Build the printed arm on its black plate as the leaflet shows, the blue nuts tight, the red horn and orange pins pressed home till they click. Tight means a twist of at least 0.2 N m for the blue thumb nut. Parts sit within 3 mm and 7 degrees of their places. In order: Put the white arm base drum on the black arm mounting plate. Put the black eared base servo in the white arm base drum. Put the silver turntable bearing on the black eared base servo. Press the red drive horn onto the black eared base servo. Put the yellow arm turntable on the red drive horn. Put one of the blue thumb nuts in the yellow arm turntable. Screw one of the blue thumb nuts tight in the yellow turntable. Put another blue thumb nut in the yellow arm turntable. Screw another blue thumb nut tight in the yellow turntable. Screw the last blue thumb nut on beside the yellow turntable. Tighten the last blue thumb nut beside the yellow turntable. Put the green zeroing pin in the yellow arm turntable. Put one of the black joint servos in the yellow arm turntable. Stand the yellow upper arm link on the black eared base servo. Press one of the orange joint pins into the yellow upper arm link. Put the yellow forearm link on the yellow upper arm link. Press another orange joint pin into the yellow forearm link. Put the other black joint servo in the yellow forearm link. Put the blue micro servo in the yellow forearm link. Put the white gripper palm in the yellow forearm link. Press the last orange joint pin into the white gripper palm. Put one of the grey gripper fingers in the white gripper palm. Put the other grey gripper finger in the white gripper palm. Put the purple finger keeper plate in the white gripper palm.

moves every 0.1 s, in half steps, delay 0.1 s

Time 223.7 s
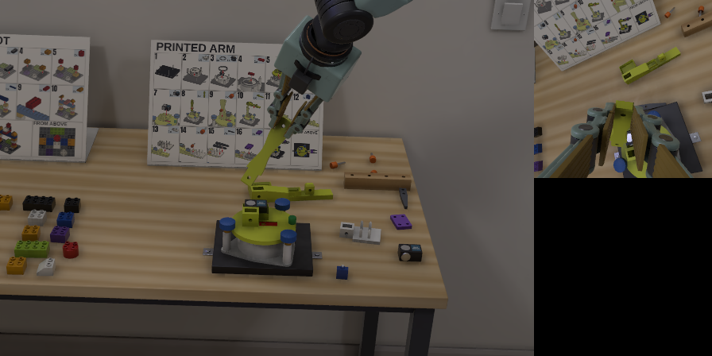C530 R518691632480583552586541469023e630555557

R448472450532472453500
R450488449530474452500
R457520459525480459500
R469552471518486471500
R484562486511490485500
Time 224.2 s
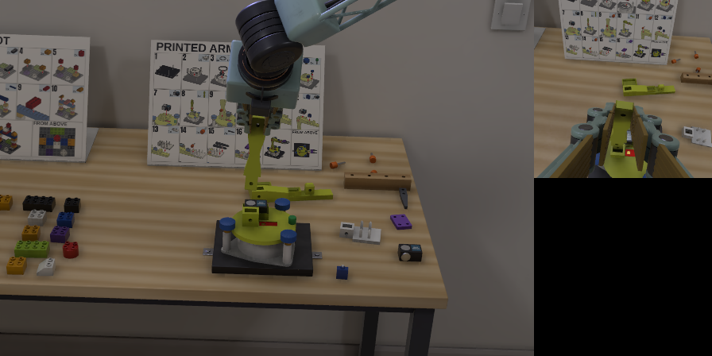C530 R505689619499573568600505496023e609567546

R496550494
R501526498500498500500
R502510501
R500502500
hold
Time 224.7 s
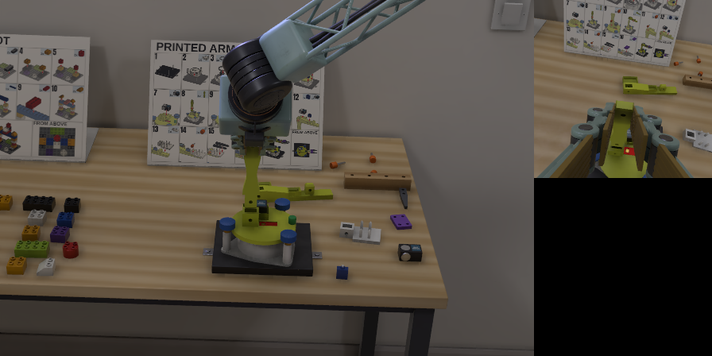C530 R504698618500570571600500500023e601573544

hold
R500502500
R500504500
R500506500
R500508500
R501510498
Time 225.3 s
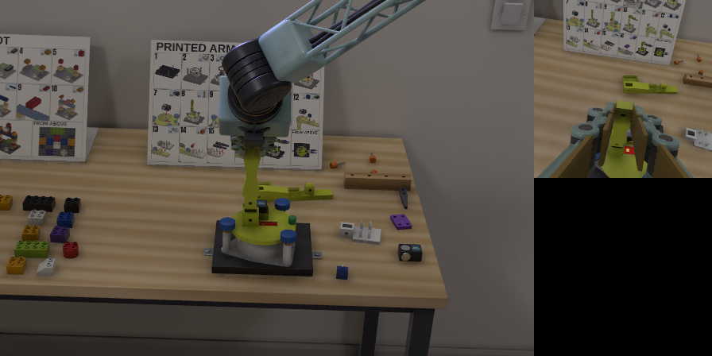C530 R504698618500571571600500500023e601573545

R500510500
R500512500
R500516500
R500520500
R500524500
